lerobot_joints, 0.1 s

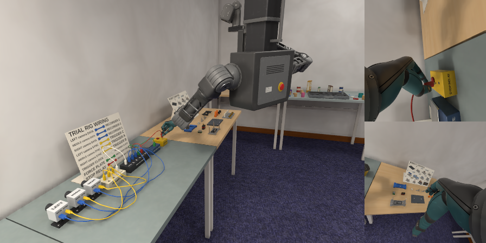R joints 111 89 -73 130 -90 91 -140, 399 -352 552, 0 0 -100, 100 0 0, 96, tips 15 -12 123, 21 106 124, 4 106 125, -13 107 122. L joints 41 14 -63 63 -18 -70 30, 663 203 86, 18 74 -65, -97 22 -1, 2, tips 18 -35 124, 16 -59 126, 7 -45 63, -10 -43 56. Torso joints 496. Base. Camera -694 1004 681, 77 -56 -30, -60 -80 -4
{"right_j1.pos": 111.3, "right_j2.pos": 89.2, "right_j3.pos": -73.4, "right_j4.pos": 129.7, "right_j5.pos": -89.6, "right_j6.pos": 90.8, "right_j7.pos": -139.5, "right_grip.pos": 100, "right_thumb_x.pos": 14.9, "right_thumb_y.pos": -12.1, "right_thumb_z.pos": 123.1, "right_index_x.pos": 21.1, "right_index_y.pos": 105.7, "right_index_z.pos": 124.2, "right_middle_x.pos": 3.9, "right_middle_y.pos": 106.3, "right_middle_z.pos": 125.3, "right_ring_x.pos": -12.5, "right_ring_y.pos": 106.7, "right_ring_z.pos": 121.6, "left_j1.pos": 41.2, "left_j2.pos": 14.5, "left_j3.pos": -62.5, "left_j4.pos": 63.2, "left_j5.pos": -18.0, "left_j6.pos": -70.4, "left_j7.pos": 29.9, "left_grip.pos": 2, "left_thumb_x.pos": 17.7, "left_thumb_y.pos": -35.0, "left_thumb_z.pos": 124.3, "left_index_x.pos": 15.7, "left_index_y.pos": -58.6, "left_index_z.pos": 125.5, "left_middle_x.pos": 6.8, "left_middle_y.pos": -45.5, "left_middle_z.pos": 62.9, "left_ring_x.pos": -10.0, "left_ring_y.pos": -42.9, "left_ring_z.pos": 56.0, "t1.pos": 496.4, "forward.pos": 0.0, "left.pos": 0.0, "turn_left.pos": 0.0}

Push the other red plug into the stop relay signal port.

{"right_j1.pos": 111.3, "right_j2.pos": 89.2, "right_j3.pos": -73.4, "right_j4.pos": 129.7, "right_j5.pos": -89.6, "right_j6.pos": 90.8, "right_j7.pos": -139.5, "right_grip.pos": 100, "right_thumb_x.pos": 14.9, "right_thumb_y.pos": -12.0, "right_thumb_z.pos": 123.1, "right_index_x.pos": 21.1, "right_index_y.pos": 105.6, "right_index_z.pos": 124.3, "right_middle_x.pos": 3.9, "right_middle_y.pos": 106.3, "right_middle_z.pos": 125.3, "right_ring_x.pos": -12.6, "right_ring_y.pos": 106.7, "right_ring_z.pos": 121.6, "left_j1.pos": 41.7, "left_j2.pos": 12.4, "left_j3.pos": -64.5, "left_j4.pos": 60.1, "left_j5.pos": -20.7, "left_j6.pos": -72.0, "left_j7.pos": 29.7, "left_grip.pos": 0, "left_thumb_x.pos": 17.0, "left_thumb_y.pos": -42.3, "left_thumb_z.pos": 122.1, "left_index_x.pos": 16.9, "left_index_y.pos": -50.6, "left_index_z.pos": 122.6, "left_middle_x.pos": 6.8, "left_middle_y.pos": -45.5, "left_middle_z.pos": 62.8, "left_ring_x.pos": -9.9, "left_ring_y.pos": -42.1, "left_ring_z.pos": 55.6, "t1.pos": 496.4, "forward.pos": 0.0, "left.pos": 0.0, "turn_left.pos": 0.0}
